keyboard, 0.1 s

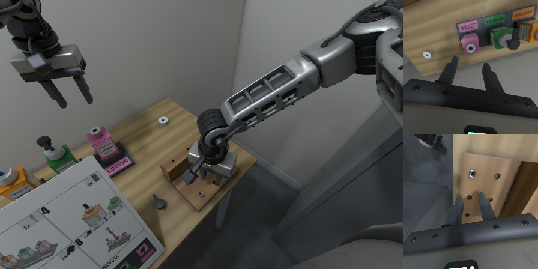R 26 475 252, 0 100 0, -91 0 41, 32. L -313 285 365, 0 100 0, -96 0 -28, 50. Base. Head -17 49. Camera 539, 0 75 66, 100 0 0

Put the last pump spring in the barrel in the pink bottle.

R> a7 s8
